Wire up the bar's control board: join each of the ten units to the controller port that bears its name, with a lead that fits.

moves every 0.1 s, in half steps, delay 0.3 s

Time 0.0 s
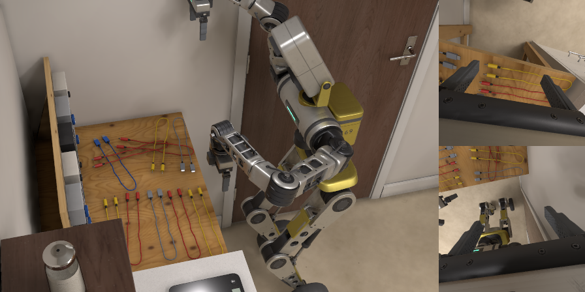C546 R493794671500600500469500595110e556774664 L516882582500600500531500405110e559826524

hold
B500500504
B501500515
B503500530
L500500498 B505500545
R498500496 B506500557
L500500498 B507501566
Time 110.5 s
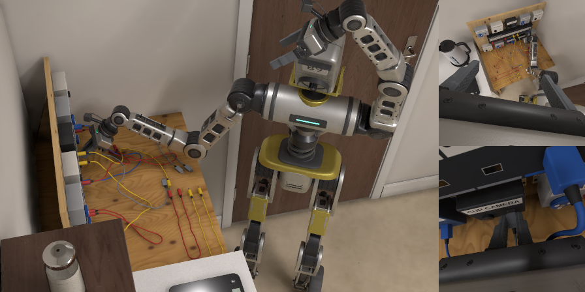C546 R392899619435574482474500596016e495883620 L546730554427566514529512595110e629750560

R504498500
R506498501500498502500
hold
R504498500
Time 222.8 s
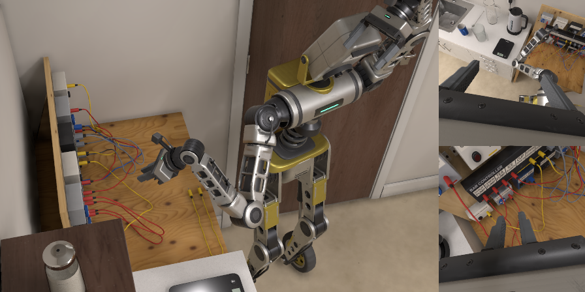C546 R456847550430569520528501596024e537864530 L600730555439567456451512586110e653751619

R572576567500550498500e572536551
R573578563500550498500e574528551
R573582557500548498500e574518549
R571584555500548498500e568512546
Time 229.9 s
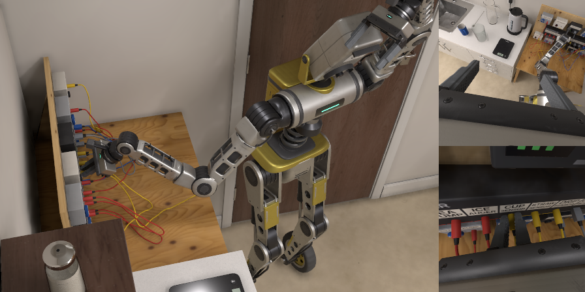C546 R402875576428569502474470592012e502875570 L601730556439566456451512586110e654750619

hold
R502498502500500502500
hold
hold
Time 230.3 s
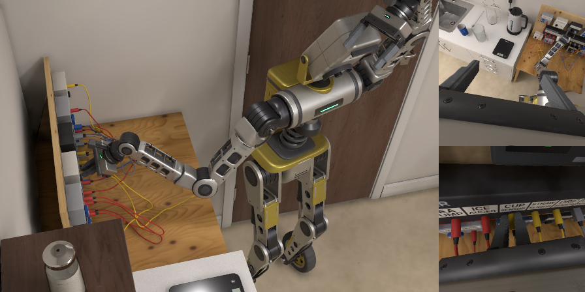C546 R402875576426567502474469592012e503876570 L600730555439567456451512586110e653750619

R502498500500500500512
hold
hold
hold
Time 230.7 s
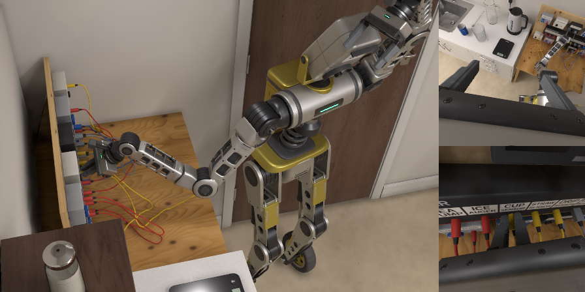C546 R402875576426567502474469592020e504877570 L600731555439567456451512586110e654750619

R502500500
R512490501500504500500
R526478500500506500500
R544462500498510502500
R560450500498514502500
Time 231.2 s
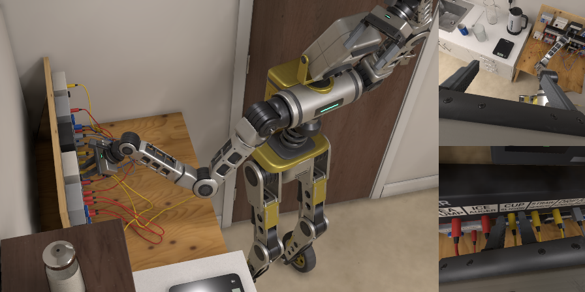C546 R402875576426567502474469592024e504877570 L600731555439567456451512586110e654750619

R576442499496520502500
R590444502494528501500
R604460506492540503500
R610482508492550503500
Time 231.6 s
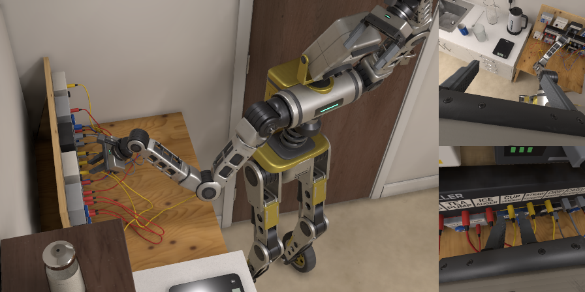C546 R413866576425566507483470594024e508878566 L600730555439567456451512586110e654750619

R612504510491556505500
R609518512491560507500e588520464
R603528511493562507500e592512458
R597532511493562505500e593500450
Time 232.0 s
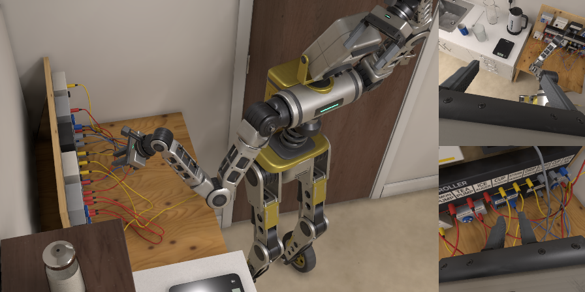C546 R432859577428565523508475596024e515881562 L600731555439567456451512586110e654750619

R591536512493562505500e582494459
R587538514493564505500e576486461
R581540513494564503500e566480462
R577542513494564503500e556472455
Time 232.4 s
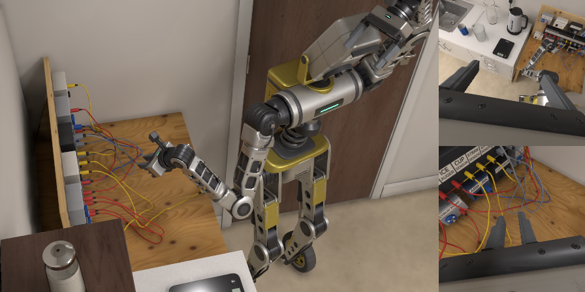C546 R457865580443564551554483582024e539883552 L600730555439567456451512586110e653751619

R575544513494564503500e548466454
R573544513494564503500e541458450
R569544510494562503500e526462456
R567546510493562505500e518462459
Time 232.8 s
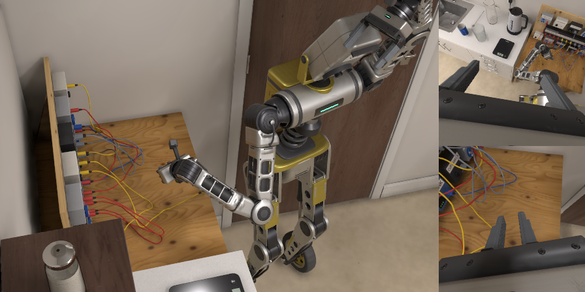C546 R474874583469566569586489550024e551878543 L600731555439567456451512586110e654750619

R563546512495562506500e508456457
R561548510495562506500e498456460
R555552509495562508500e486470473
R547554508497562508500e474470472
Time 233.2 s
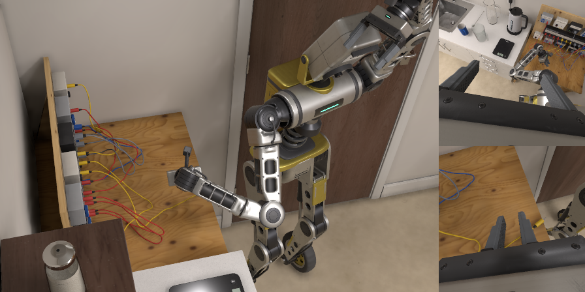C546 R487882585496568573599493512024e555872536 L600731555439567456451512586110e653751619

R532554507497554508500e466476477
R518550504497542506500
R508536503498530504500
R504524502500520502500
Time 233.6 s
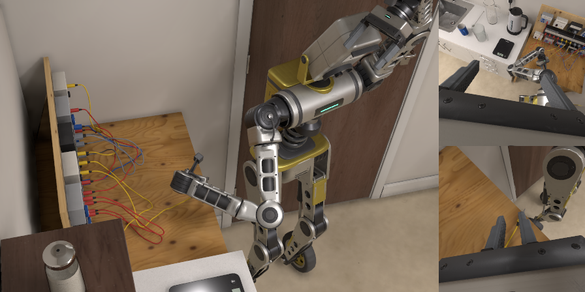C546 R500895587528571565593498462024e551863528 L600730555439567456451512586110e654750619

R500512500500510502500
R500504500
hold
hold
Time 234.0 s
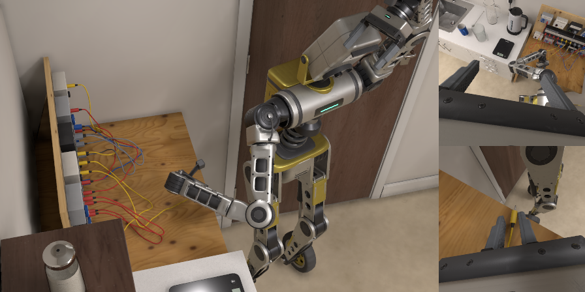C546 R501902588539572558583500444024e546863528 L600730555439567456451512586110e654750619

R505506511498500500503
R510516519498502502500
R510528519500504502500
R507534513500502500500
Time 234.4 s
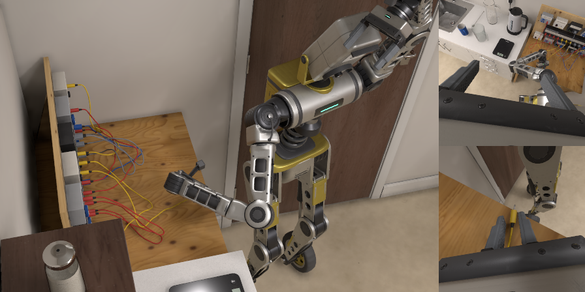C546 R502902589539573557583500444027e546863528 L600731555439567456451512586110e654750619

R504530504
R502520502
R500510500
hold
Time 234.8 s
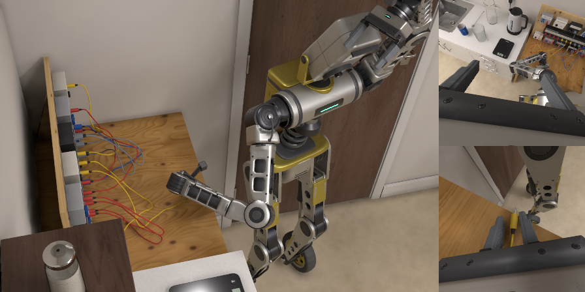C546 R503909591539573556582500443027e547865530 L600730555439567456451512586110e654750619

hold
hold
R500500500500500500473
hold
hold
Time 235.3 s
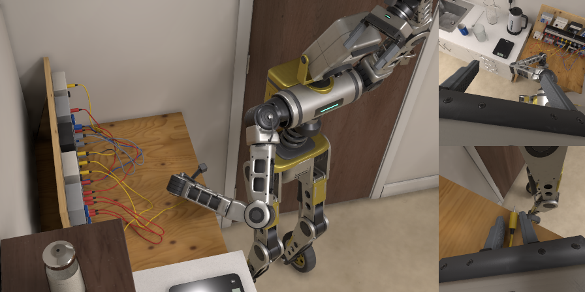C546 R503910592539573556582500443027e547866530 L600731555439567456451512586110e654750619

hold
R500492500500494500500
R500478500502486500500
R496458500504474498500
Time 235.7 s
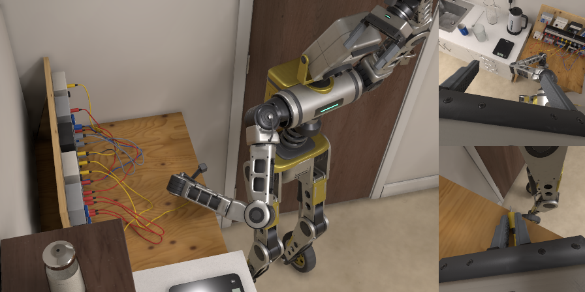C546 R503910592539573556582500443012e547866530 L600730555439567456451512586110e654750619

R492442501504462498500
R482436500504452498500
R464440501506444497500
R448450499508438497500
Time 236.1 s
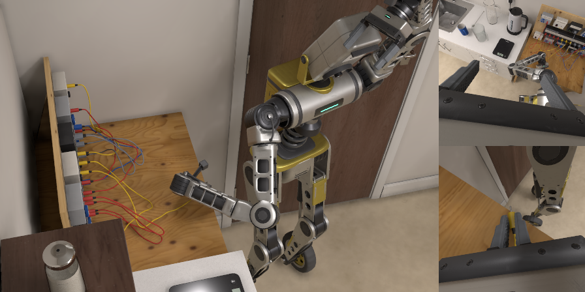C546 R502902592529572564591500458012e554864530 L600730555439567456451512586110e654750619

R438460498508436499500
R434466498508436501500
R430470498508436503500e519526530
R426474495506434503500
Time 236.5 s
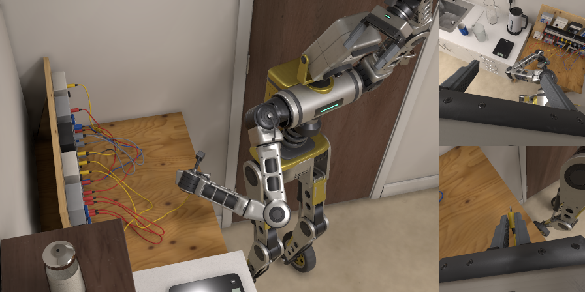C546 R493891591499568573600500501012e561865532 L600731555439567456451512586110e653750619

R424474495506434503500
R425470491504436502500
R423464487504436504500
R423458481502436504500e461532527
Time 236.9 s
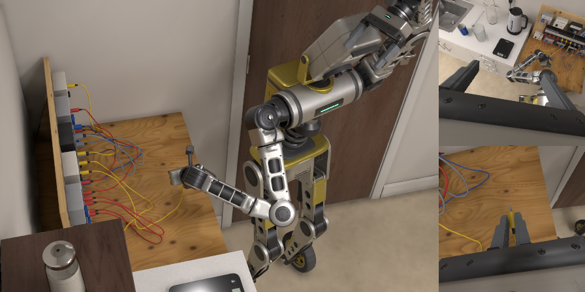C546 R477885590464565567588500547012e564871538 L600730555439567456451512586110e653750619

R424450475502436502500e440532525
R425440465500436498500e414522514
R426428455498438498500e391506504
R431418447498442496500
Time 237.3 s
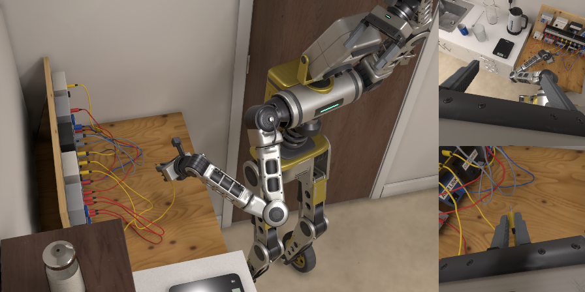C546 R463877587439563548562500578012e559875541 L600731555439567456451512586110e653751619

R439414442499448494500
R441414440499454492500
R441418440499456492500
R431426439501458492500
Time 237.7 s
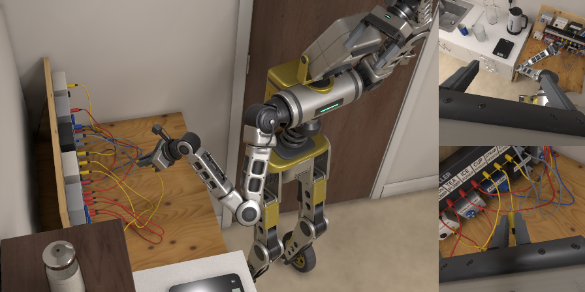C546 R446859576425565514519500598012e531874541 L600731555439567456451512586110e654750619

R419442440501460492500
R416466450501466492500
R421494465501474494500e449456509
R434508478500484496500e467474509
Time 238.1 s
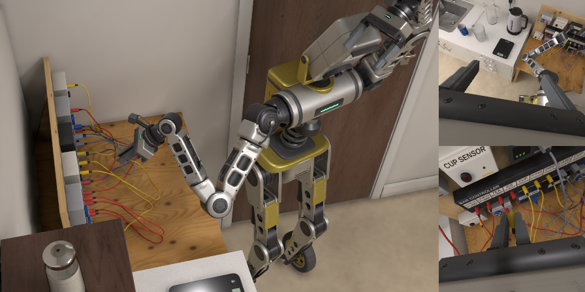C546 R431844563429570492488499599012e508860539 L600730555439566456451512586110e654750619

R455512488498490498500e481484506
R474508494
R490504497500500500500 L500500500
R498504500
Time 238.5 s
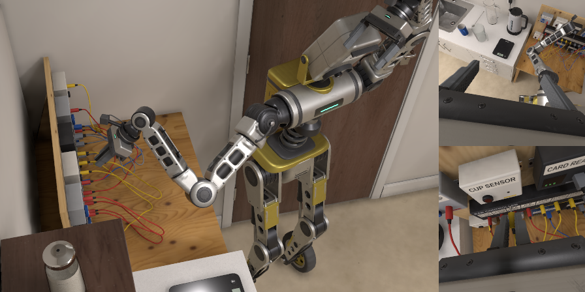C546 R418843557434573482474500597012e501853540 L600730555439566456451512586110e654751619

hold
hold
hold
R486502499500500496500
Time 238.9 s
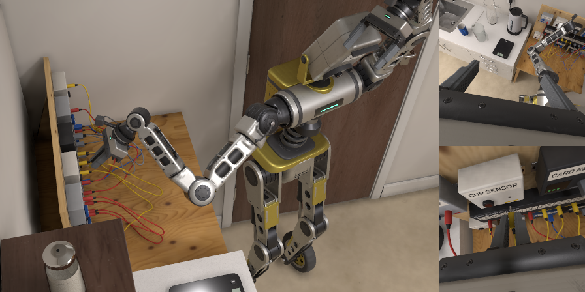C546 R416844557434573481473500596012e500852541 L600730555439567456451512586110e654750619

R474502500503500492500
R474502498
R480500496
R478500494
